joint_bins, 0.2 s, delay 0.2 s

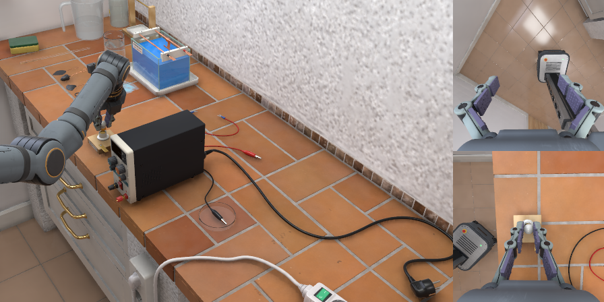R joints 51 16 52 29 -89 -51, 697 -296 71, 29 28 -92, 68 -73 0, 18. L joints -2 134 119 129 -69 22, 402 337 267, 0 0 -100, 0 -100 0, 106. Torso joints 729. Camera -479 -742 908, 80 7 -60, 13 -99 5

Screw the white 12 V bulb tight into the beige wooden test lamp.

129 128 126 128 128 126 36 128 128 128 128 128 128 255 128
